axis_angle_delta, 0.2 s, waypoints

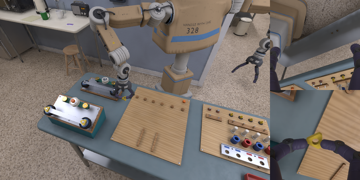R 181 -524 982, 0 0 -100, 38 93 0, 21, tips 0 -21 130, 0 17 131. L 293 340 982, 8 -24 -97, 94 34 0, 126, tips 0 75 146, 0 -74 147. Base. Camera 753 -684 1653, -65 26 -71, 37 93 0

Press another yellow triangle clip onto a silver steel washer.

right position: -3.5 -1.0 0.0; rotation: -0.01 0.00 -1.00 7.5; gripper: 0.6; thumb: 0.0 0.4 -0.2; index: 0.0 -0.7 -0.4
left position: 0.0 0.0 0.0; rotation: -0.35 -0.92 0.17 0.1
base: 0.0 0.0 0.0
